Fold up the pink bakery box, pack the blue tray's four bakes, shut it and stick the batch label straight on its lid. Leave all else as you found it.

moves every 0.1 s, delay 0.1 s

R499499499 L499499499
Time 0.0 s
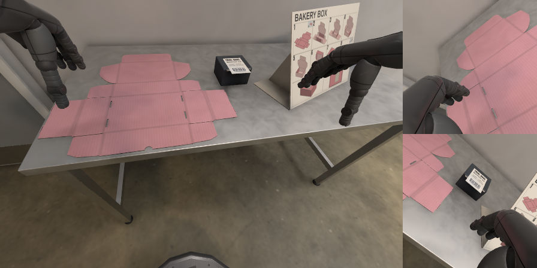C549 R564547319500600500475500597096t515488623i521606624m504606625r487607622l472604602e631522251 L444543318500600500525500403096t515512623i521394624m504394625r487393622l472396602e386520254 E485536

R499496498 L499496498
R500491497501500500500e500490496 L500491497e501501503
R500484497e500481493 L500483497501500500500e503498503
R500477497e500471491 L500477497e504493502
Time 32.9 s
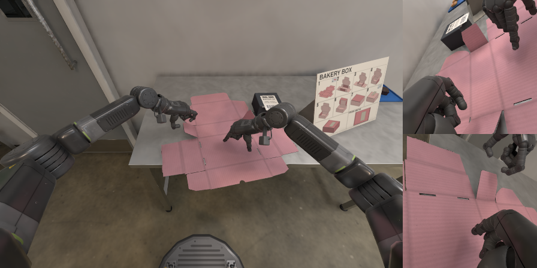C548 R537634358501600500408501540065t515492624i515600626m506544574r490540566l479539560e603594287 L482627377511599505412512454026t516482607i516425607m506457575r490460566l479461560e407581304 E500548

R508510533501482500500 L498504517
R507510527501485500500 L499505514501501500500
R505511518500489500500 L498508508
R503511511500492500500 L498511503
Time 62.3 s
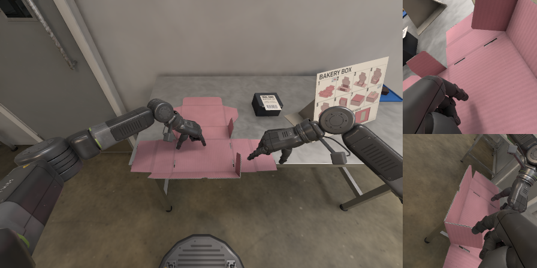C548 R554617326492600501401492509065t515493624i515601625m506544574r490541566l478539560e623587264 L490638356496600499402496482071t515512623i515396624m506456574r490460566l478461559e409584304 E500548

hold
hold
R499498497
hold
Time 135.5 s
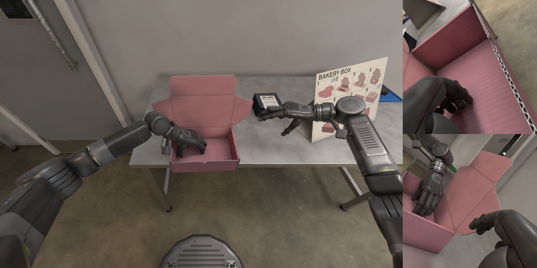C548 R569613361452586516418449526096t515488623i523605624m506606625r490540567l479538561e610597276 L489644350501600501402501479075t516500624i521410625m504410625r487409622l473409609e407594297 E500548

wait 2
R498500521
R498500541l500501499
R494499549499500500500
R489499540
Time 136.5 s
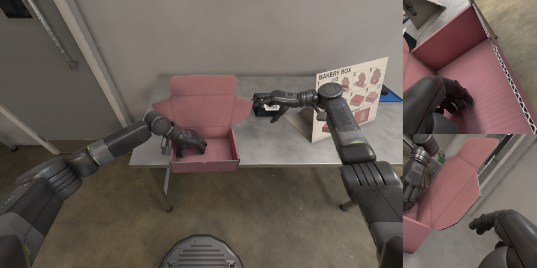C548 R560613378452586515418450526096t515488623i523605624m506606625r490540566l479539560e599592293 L489644350501600501402501479075t517500624i521410625m504411624r487409622l473409609e407594296 E500548

R490499475500502498500
R494498467499502497500
R491497463498503495500
R482495464497504493500i501501500
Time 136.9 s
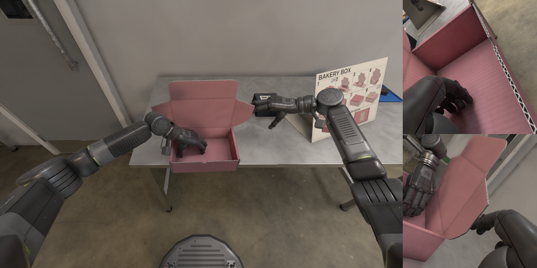C548 R558613369455588515417452528096t515488623i523605624m506606625r490540566l479539560e604596285 L489644350501600501402501479075t517500624i521410625m504411624r487409622l473409609e407594297 E500548

R473494468497506492500
R466494473498507492500
R461496479498508492500i504503499
R458497484499510491500i504505498
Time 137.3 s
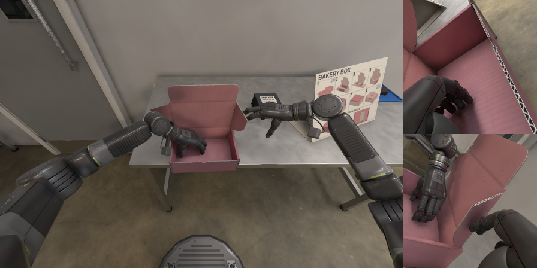C548 R546611356468593516415464539096t515488623i522603625m506606625r490540566l479539560e611597274 L489644350501600501402501479075t516500624i521411625m504411624r487409622l473409609e406594297 E500548

R457499490501514491500i504505498
R457500497502518490500i503505498
R459503507503520490500i500504499
R464504516503520490500i499503499
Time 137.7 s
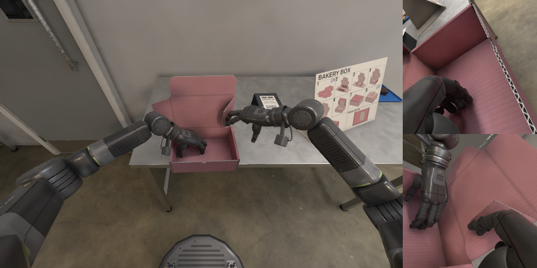C548 R532611354485596523422474557096t515488623i525605625m506605626r490540566l479539560e607599278 L489644350501600501402501479075t516500624i521410625m504411625r487409622l473409609e407594297 E500548

R473505522503516492500i498501499
R482504523501512494500m501503499
R490504518501507496500
R495502512i500501500
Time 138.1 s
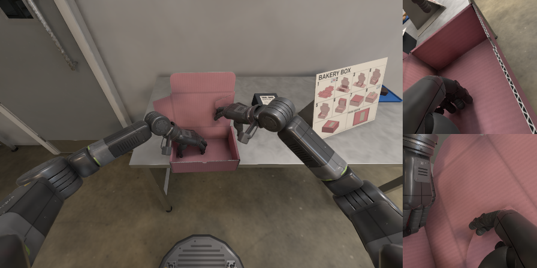C548 R525613361496596526431478569096t515488623i523605624m507605625r490540566l479539560e599602285 L489644350501600501402501479075t516500624i521410625m504410624r487409622l473409609e407594297 E500548

R499501508500501499500m500504500
R501500504m500505500
R506498491499495502500
R514496479499489505500
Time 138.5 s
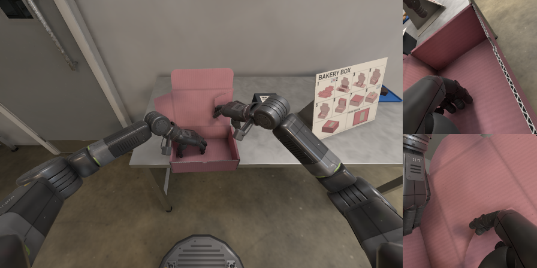C548 R525613362497596527431478569096t515488623i524606624m507606626r490540566l479539560e597602286 L489644350501600501402501479075t516500624i521410625m504410625r487409622l473409609e407594297 E500548

R524494475498484508500m499504499
R532493480497481510500
R536494490497480510500m498501499
R536497498497481509500m499500500
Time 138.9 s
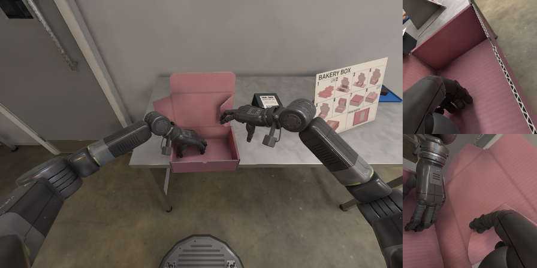C548 R533611354482596522421473554096t515488623i524606624m507609625r490540566l479539560e608598278 L489644350501600501402501479075t516500624i521410625m504410625r487409622l473409609e407594297 E500548

R529499504498486507500
R521500506498491506500m500498500
R513500506499495504500m500498500
R510501505500496503500
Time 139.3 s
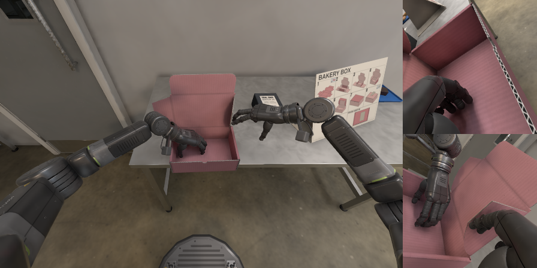C548 R544611354469594516415465540096t515488623i524606624m506607625r490540566l479539560e613595274 L489644350501600501402501479075t516500624i521410625m504410624r487409622l473409609e407594297 E500548

R508501504
R508501505500498501500
R509501505500498501500
R508501505500497502500
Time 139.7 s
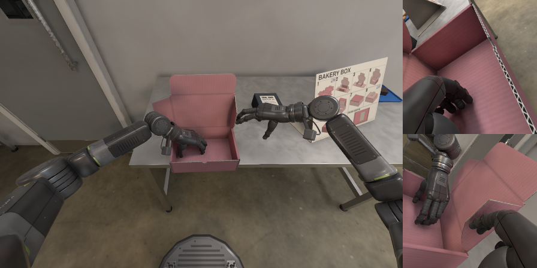C548 R548611356467593515415463537096t515488623i524606624m506607625r490540566l479539560e613595274 L489644350501600501402501479075t516500624i521410625m504410624r487409622l473409609e407594297 E500548

R505500503
hold
hold
R499500501
hold
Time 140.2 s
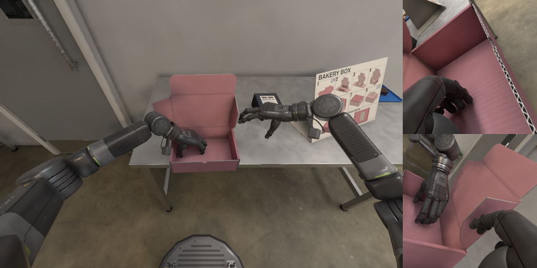C548 R549611357465593515414462535096t515488623i524606624m506607625r490540566l479539560e613595274 L489644350501600501402501479075t516500624i521410625m504410625r487409622l473409609e407594297 E500548

hold
hold
R498501502
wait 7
R494501487497500493500t500504501i500496501m501495500 L497491497500496499500t499497501i500499501m500499501r500499500
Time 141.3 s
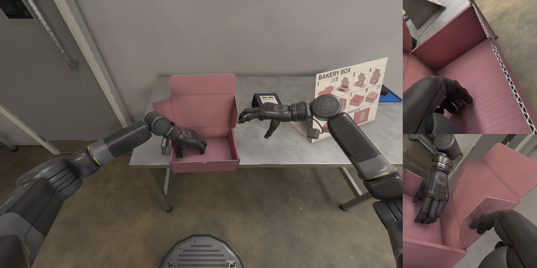C548 R549611357465593515414462535096t515488623i524606624m506607625r490540566l479539560e613595275 L489644350501600501402501479075t516500624i521410625m504410625r487409622l473409609e407594297 E500548

R489502474494500486500 L498469495499491499500t499501501i500495501m500495501r500495500l499495498
R485501465493500482500t500503501 L500449494500487499500t499510500i500492501m500489501r500491500l499490495
R485500464493501482500 L499443493500487499500t500514499i500487499m500485500r500487500l500491496
R484502467493500484500 L492448494501488498500i500490498r500489500l500493496
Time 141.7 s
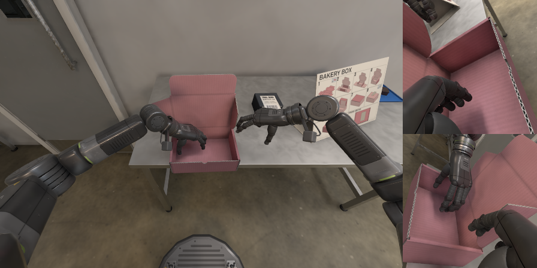C548 R545613344485599507409484538096t515491624i523602625m507602625r490540566l479539560e616591273 L489629347501600500406501465093t515507624i521401626m504399626r487400622l473403606e402590296 E500548

R481503474494500486500 L483455498501490496500l499493496
R476503485496500491500 L466470502503494492500i500497499
R472503494498500495500 L450483505505499488500e458491467
R468503502499500498500 L435493507506501485500
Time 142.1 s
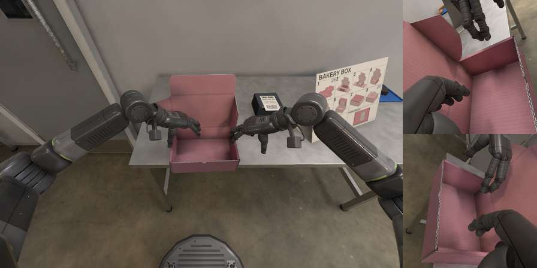C548 R539614338498600501408498539096t515491624i523602625m507602625r490540566l479539560e614590277 L481616348508600504410509457096t516511623i521394624m504394625r487393622l473399604e395586294 E500548

R466504505 L429496508507502484500
R466504507 L427499508507503483500
R467504507 L428499509508503483500
R468503507500500500500 L428499510508503483500
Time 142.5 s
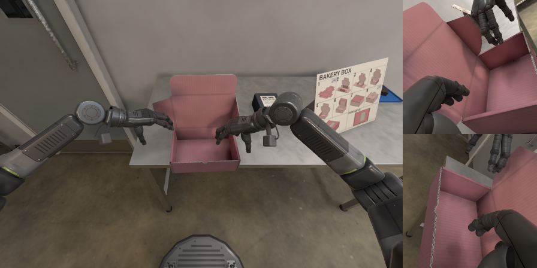C548 R526616340500600500408500539096t515491624i523602625m507602625r490540566l479539560e606593285 L455615352530595512414533462096t515512623i521394624m504394625r487393622l473399604e380584276 E500548

R470503507 L434499509508503484500
R480502504 L456500506505502489500
L482500502
R501500499
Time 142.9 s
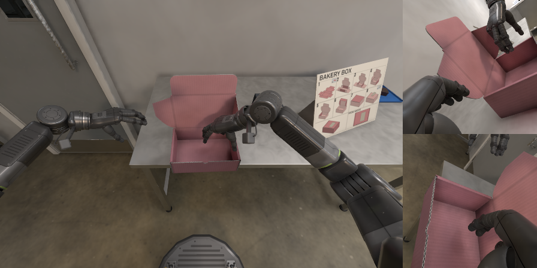C548 R516617342500600500408500539096t515491624i523602625m507602625r490540566l479539560e598595291 L434614355548586519421551468096t515512623i521394624m504394625r487393622l473399604e377586266 E500548

hold
hold
hold
hold
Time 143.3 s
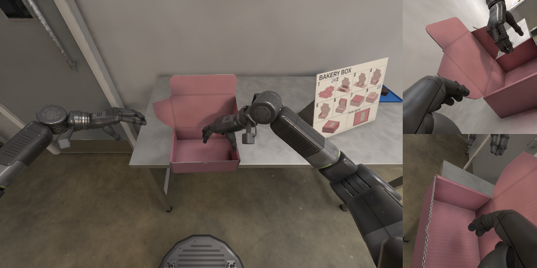C548 R516617342500600500408500539096t515491624i523602625m507602625r490540566l479539560e597595291 L434614355547586519420551467096t515512623i521394624m504394625r487393622l473399604e376586266 E500548

R501499498 L502500498
R502498497
hold
hold
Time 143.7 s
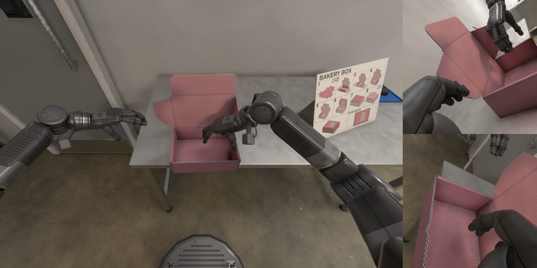C548 R516617342500600500408500539096t515491624i523602625m507602625r490540566l479539560e598595291 L434615355547586519420551467096t515512623i521394624m504394625r487393622l473399604e376586266 E500548

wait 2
Lr500501500
Li501500500r500519501l499501501
Li502500500m501500500r501550489l502531505
Li503500500m502500500r502563460l506558487
Li502500500r502543449l507556462
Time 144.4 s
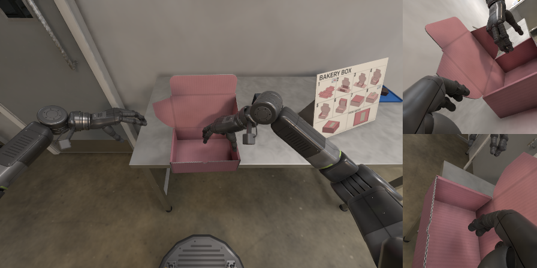C548 R516617342500600500408500539096t515491624i523602625m507602625r490540566l479539560e598595291 L434615355547586519420551467096t515512623i522394624m505394625r488430618l473417609e376586266 E500548

Lr502517460l505530452
Lr501502481l501506469
hold
Lr500499497l500499497
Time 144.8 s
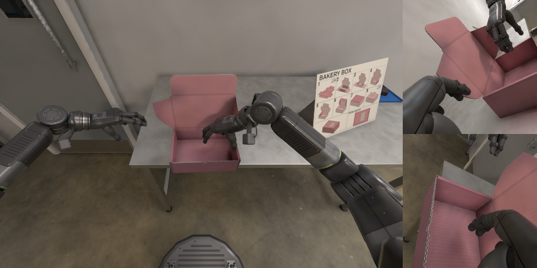C548 R516617342500600500408500539096t515491624i523602625m507602625r490540566l479539560e598595291 L434615355547586519420551467096t515512623i524394624m506394625r490460570l478462563e376586266 E500548

Lr500500498
hold
Lr500500499
R499509504 L501498505
R496530513 L501497519
R494548517 L502496531
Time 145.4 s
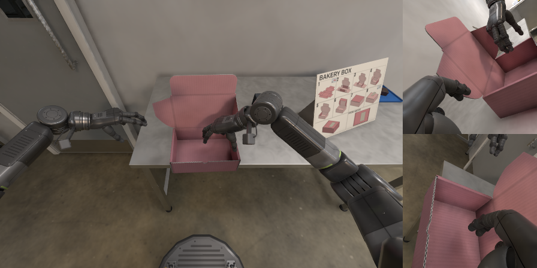C548 R516619343500600500408500539096t515491624i523602625m507602625r490540566l479539560e596597291 L434615356547586519420551467096t516512623i524394624m506394625r490460566l478461560e378587269 E500548

R495553514 L505495538
R498547508 L509495535500500501500
R500537502 L513496527e517497527
R501528499 L516496517
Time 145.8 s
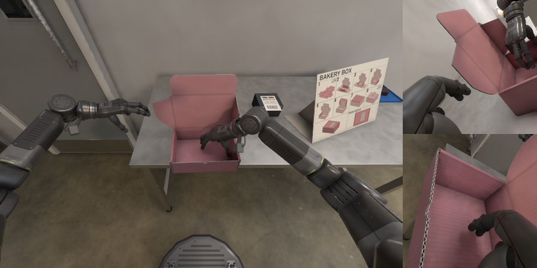C548 R514639348500600499408500539096t515491624i523602625m507602625r490540566l479539560e592603288 L436613370547586518420550468096t515512623i524394624m506394625r490460566l478461560e386588281 E500548

R500520498 L519497508
R500513499 L519498499
R501512499m499501501 L515499490
R502512499 L510500481500499501500
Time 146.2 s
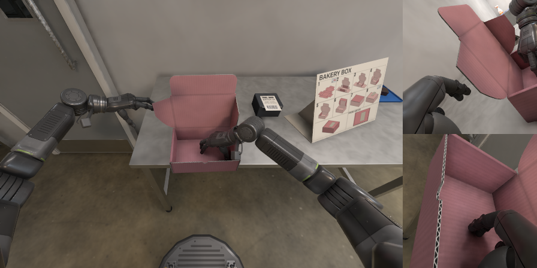C548 R513644348499600501408498539096t515490624i523602625m507601624r490540566l479539560e592605287 L443613373547587518420550468096t516512623i524394624m506394625r490460566l478461560e387588283 E500548

L507499471500498502500
Rt500502501m499503502 L510497465499497504500
R503512498t500503501m499504502 L517496465497497506500
Rt500504501m498505502 L525495469496496507500e482483485
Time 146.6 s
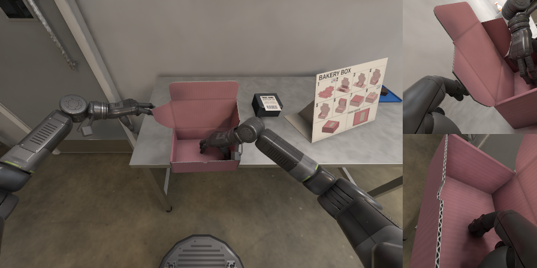C548 R513644349498600502408497539096t515489623i523602625m507599624r490540566l479539560e592605287 L446612362542588519419547464096t516512623i523395624m506394625r490460566l478461560e380587274 E500548

L532494474496494508500e487483493
Rt500504501m499506502 L538495479497492509500e494486502
L542496485498491508500i503496499
Rt501505501m499507501 L543497491499488508500i504495498
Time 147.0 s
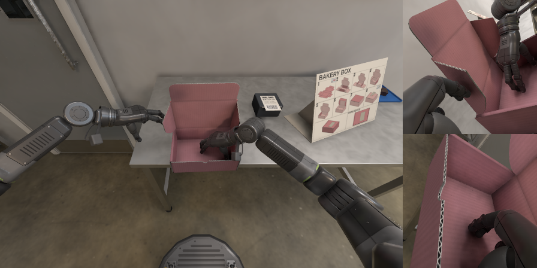C548 R514644349498600502408497539096t515490624i523602625m506600625r490540566l479539560e592605287 L457611352530593519418535455096t516512623i522397625m506394625r490460566l478461560e377581274 E500548

L544500497501484509500
Rm499507501 L542501506502481510500
Rm499507501 L537504516502480510500i500498499
L529505523502481510500i499498499m501498499
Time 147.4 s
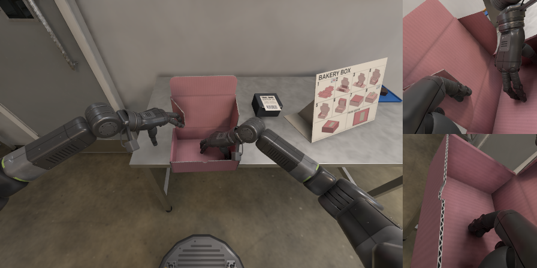C548 R514644349498600502408497539095t515491624i523602625m506601625r490540566l479539560e592605287 L473611351514596524426527438096t516512623i525396625m506395626r490460566l478461560e386586284 E500548

Rt501504501m498508500 L520506526501485508500m501497499
Rt501504501 L511504523501489506500
L504503517
Rt501505500 L501502511500498502500m500497500
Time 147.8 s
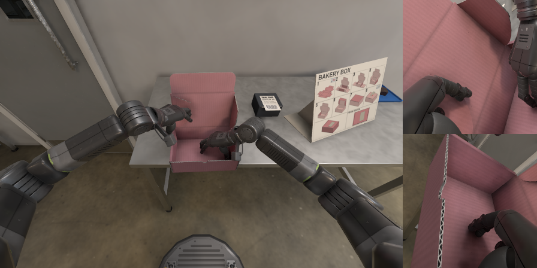C548 R513644349498600502408498539096t515492624i523602625m505604625r490540566l479539560e591605287 L479612359501596527437522426096t516512623i524398626m507394625r490460566l478461560e396590292 E500548

Rt501504500 L500501507m499498500
Rm501504501 L497499499500502499500m499498500
Rm501503501 L491497485499507496500
Rm501502501 L483495475499513493500m499498500
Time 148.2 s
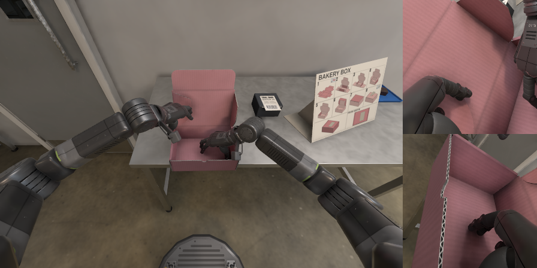C548 R514644349499600502408498539096t516493623i523602625m505606625r490540566l479539560e591605287 L479612360501596527436522427096t516512623i524398626m507393625r490460566l478461560e394589291 E500548

R500513498t500503501m501501501 L474493475498517491500
Rm501500501 L468494481498520490500
Rm501500501 L464496491497520490500
Rm501500501 L466498499498517491500
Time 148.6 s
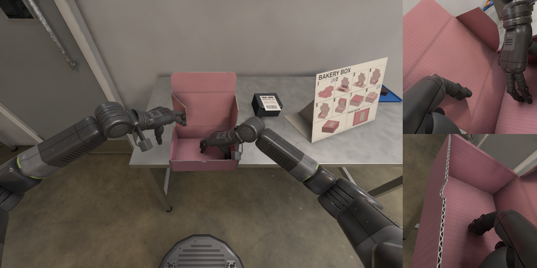C548 R514644349498600502408498539096t516492623i523602625m506605625r490540566l479539560e592605287 L470610350518596523423528443096t516512623i524398626m506392625r490460566l478461560e379582278 E500548

Rm501500501 L474499504499511493500m500501500
Rt499504501m501500501 L482500505499507495500
Rm501499501 L488501505499504497500
Rt499505501 L489501505500503498500
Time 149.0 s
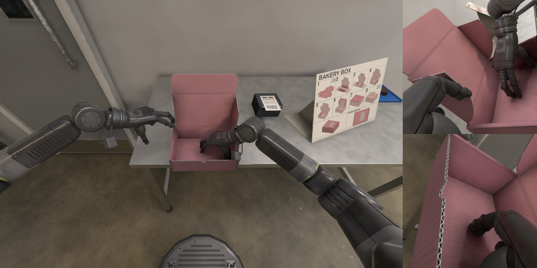C548 R514644349498600502408497539096t516491623i523602625m506604625r490540566l479539560e592605287 L461610350528594519418534453096t516512623i524398626m506393625r490460566l478461560e376579274 E500548

L491502504500503498500
Rm501499501 L491501504500503498500
Rm501498501 L491500504500502498500
L493501504500502499500
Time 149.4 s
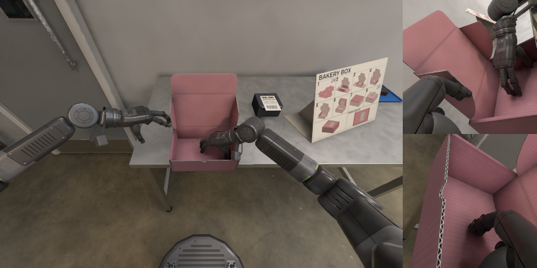C548 R514644349498600502408498540096t516491623i523602625m506604625r490540566l479539560e592605287 L457610352533593518418537457096t516512623i524398626m506393625r490460566l478461560e376580273 E500548

Rt499505501 L496501503
Rm501497502
hold
Rt498505501m502497502
hold
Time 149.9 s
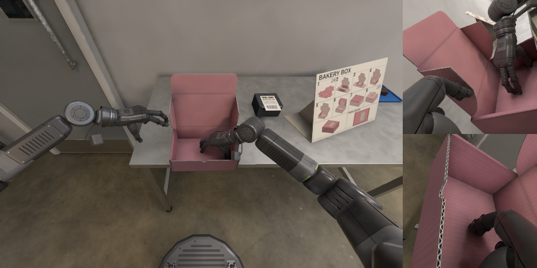C548 R513644349498600502408497540096t516491623i523602625m506603625r490540566l479539560e592605287 L455611352533593517417538458096t516512623i524398626m506393625r490460566l478461560e376580273 E500548

Rm502496502
hold
L501501502
hold
Rm502496502
Rm502495502 L500500502
Rt497506501
hold
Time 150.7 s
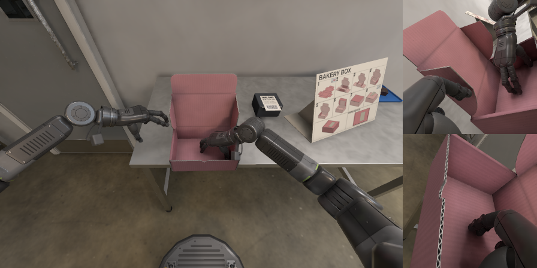C548 R513644349498600502408497540096t516490623i523602625m506603625r490540566l479539560e592605287 L455611353533593517417538458096t516512623i524398626m506393625r490460566l478461560e376581273 E500548

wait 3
Rm501494501
E498499
Rt497506501 E483497
E454492
E418487
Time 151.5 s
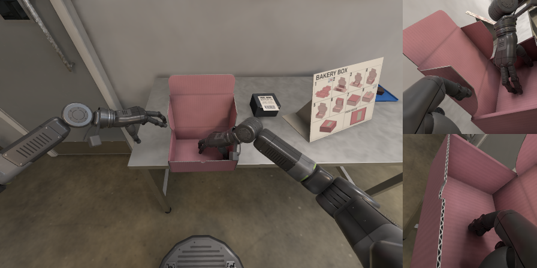C547 R507645350498600502406498534096t515490623i523602625m506603625r490540566l479539560e589605292 L448611350532593519420538454096t516512623i524398626m506393625r490460566l478461560e374581265 E497547

Rm502493502 E387482
E368479
Rt496506501 E365478
E380481
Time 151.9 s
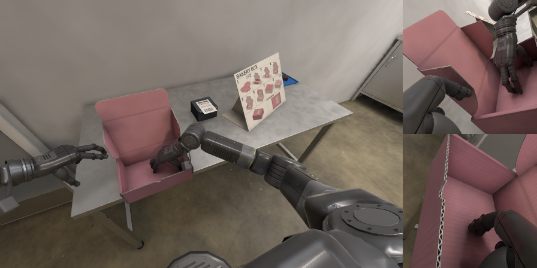C543 R451646338497600501401497486096t515490623i523602625m506603625r490540566l479539560e550606326 L399612311520593532451538421096t516512623i524398626m506393625r490460566l478461560e374582201 E468543

E409485
E445491
Rm502492503
hold
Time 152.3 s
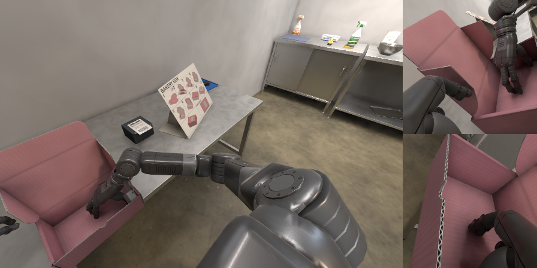C539 R421647318497600500410497456096t515490623i523602625m506603625r490540566l479539560e519608337 L380613275509593537478538410096t516512623i524398626m506393625r490460566l478461560e390583164 E451540

hold
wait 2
Li500496499
hold
Rm502492501
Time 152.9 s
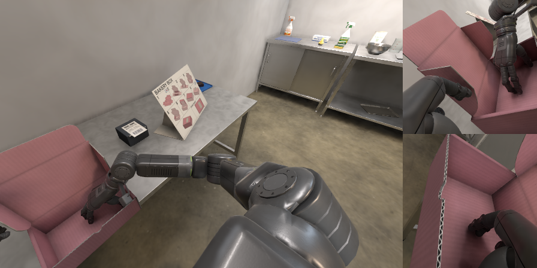C539 R420647317496600500411497455096t515490623i523602625m506602626r490540566l479539560e518608337 L380613274508593537479538410096t516512623i524397625m506393625r490460566l478461560e390583162 E450540

R505509500t497504500i500502499m502495501 L501500499t499491502i500505501m500505500
R505496501500499494500t497502500i500504499m502497502 L505502493t499485501i500511501m500510500
R506481501500498494500t499510502i500495500m501494500 L511504490498503502500t500484501i500514501m500512500
R508466501501494495500t502512502i500487501m500489500 L520505497495509507500t500489500i500511500m500512500
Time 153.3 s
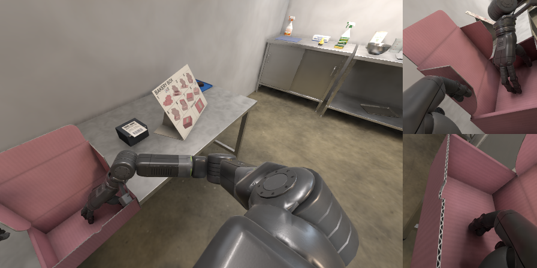C539 R421646317500600500411500455095t512493623i524605624m508602627r490540566l479539560e518606338 L381614272508593536479537410084t515501625i524403626m506400625r490460566l478461560e392582159 E450540

R509456501501490497500t503515501i500485501m499492499 L529505507491517512500t500489500i500511500m500512500e491497519
R512454502500487499500i500488500m499490499 L536505519488523517500t500486500i500511500m501512500
R514458504501485501500t501509500i500488500m499489500 L536506524487524519500t500487500i500511500m501512500
R519468512505484506500t500510500i500489500m500488500 L529508522491520519500t500489500i500511500m500512500
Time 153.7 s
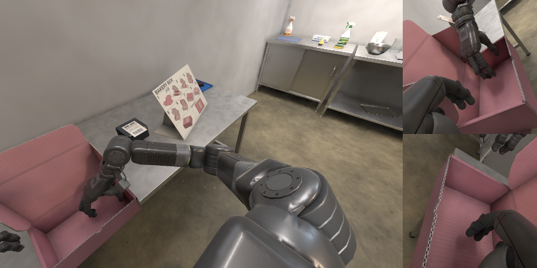C539 R425630317503600501418503443065t515508625i523587625m507589625r490540566l479539560e516599343 L392617275499597524452520414055t515486624i524418626m506415625r490460566l478461560e387582171 E450540

R524480520510483512500t500510500i500488500m500488500 L518509516497513517500t500491500i500512500m500512500
R530492530515483519500t500509500i500488500m500488500 L506510510503506515500t500491500i500513500m500512500
R530499531516484521500t500509500i500488500m500487500 L500509506507502512500t500493500i500506500m500511500
R520502521511490514500t500510500i500495500m500489500 L498506503505500507500t500497500i500505500m500505500
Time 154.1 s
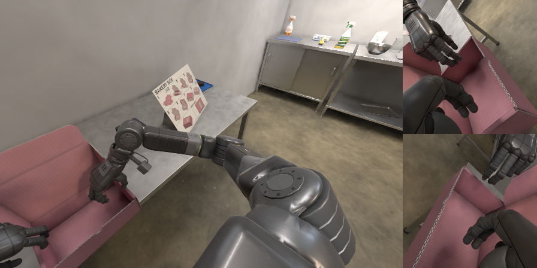C539 R433623326482597515432499426039t515519625i523572626m506574626r490540566l479539560e533596347 L396621281480596522437505423028t515474625i524432626m507430625r490460566l478461560e387584176 E450540

Rt500505500i500494500m500494500 Li500503499l501500499
Rt500505500i500497500m500497500 Lt501492498i499506499m500503499r500500498l501500498
R499500500t501511497i500493499m500494498r500500499l500500499 Lt500499500i500501500m500501500r500500499l501500500
Rt500501500i500499500m500499500r501500500l501500500 Li500499500r500500501
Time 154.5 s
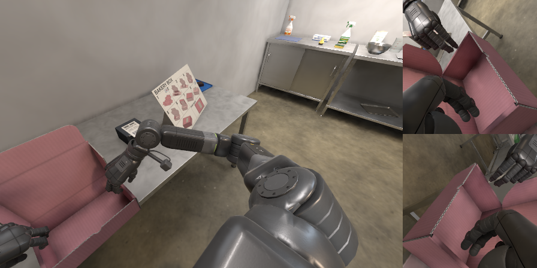C539 R436623330473594520437498422025t515526625i524566626m506566626r490540566l479539560e536596347 L395622282476594525437505423021t515471624i524436625m506434625r490460566l479461559e387584176 E450540

Rt499500500r501500500 Lr500500501l500500501
Rt499497501r500500501
Rt500499500m500501500r499500500 L502498497
hold
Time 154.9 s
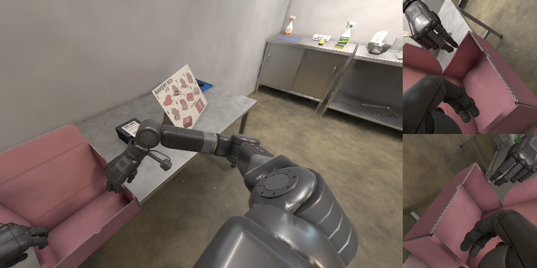C539 R436623330473594520437498422020t515529624i524564626m506565625r491540566l479539560e536596347 L395622282477594525437505423021t515471625i524436625m506435625r490460566l479461560e387584176 E450540

hold
hold
R500507499499500501500 L501508499
R499514499 L501516499
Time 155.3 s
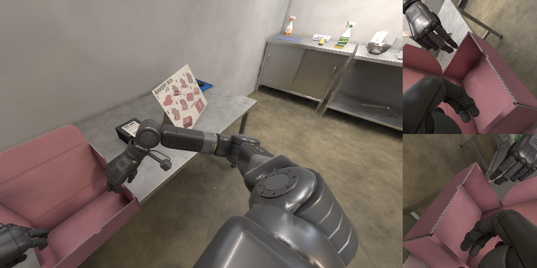C539 R436624330473594519437498422021t515529624i524564626m506565625r490540566l479539560e536596347 L396622281477594525437505423021t515471625i524436625m506435625r490460566l479461560e387585176 E450540

R499519499499500502500 L501522499
R499519499 L501521500
R499519499499500502500 L501521500
R499518499 L501520500
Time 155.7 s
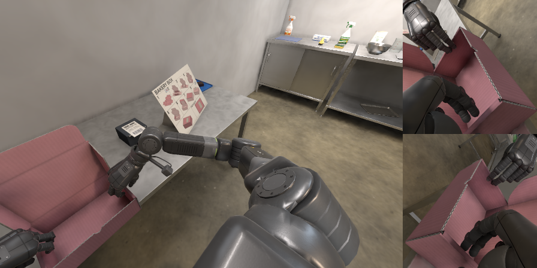C539 R435631330472594518437496422021t515529624i524564626m506565625r490540566l479539560e537598345 L396630281477594525437505423021t515471625i524435625m506435625r490460566l479461560e388587175 E450540

R499511499499500501500 L500512499
L501505499
hold
Rt500503500i500497500m500497500 Lt500496500i500502500m500503500
